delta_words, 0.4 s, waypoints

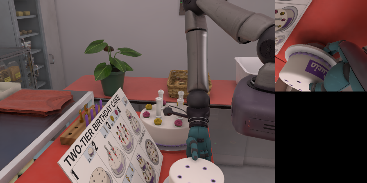R 151 444 575, -17 4 -98, 1 100 4, 61, tips 16 10 125, 24 86 125, 7 86 125, -10 40 59, -21 41 54. Base. Camera 539, -1 35 94, 100 2 0

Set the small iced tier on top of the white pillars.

R right 6 up 76 away 52 tipnear 1 cw 14 close 14t502535492i499481498m499480496r500501498l500501497
